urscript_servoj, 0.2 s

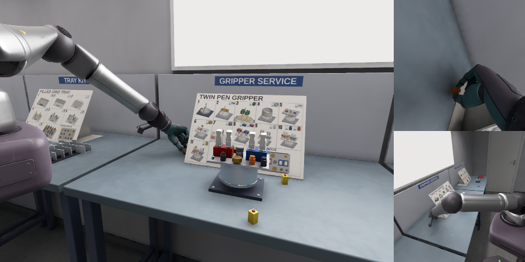R joints -47 78 -46 75 6 8 13, 701 123 20, 14 -54 -83, 97 26 0, 3, tips 15 34 124, 16 60 125, 7 44 71, -9 40 63, -21 39 56. Torso joints 786. Base. Camera 38 -441 311, 78 59 -23, 60 -80 1
servoj([-0.8280, 1.3616, -0.7955, 1.3056, 0.1101, 0.1385, 0.2207])
rq_move(248)
set_thumb([0.015, 0.034, 0.124])
set_index([0.016, 0.060, 0.125])
set_middle([0.007, 0.044, 0.071])
set_ring([-0.009, 0.040, 0.063])
set_little([-0.021, 0.039, 0.056])
set_torso([0.786])
set_base([0.000, 0.000, 0.0000])

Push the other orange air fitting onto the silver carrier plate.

servoj([-0.8295, 1.2831, -0.7893, 1.3418, 0.0878, 0.1590, 0.1882])
rq_move(255)
set_thumb([0.016, 0.045, 0.121])
set_index([0.017, 0.050, 0.122])
set_middle([0.007, 0.044, 0.068])
set_ring([-0.009, 0.040, 0.060])
set_little([-0.020, 0.040, 0.054])
set_base([0.000, 0.000, 0.0001])
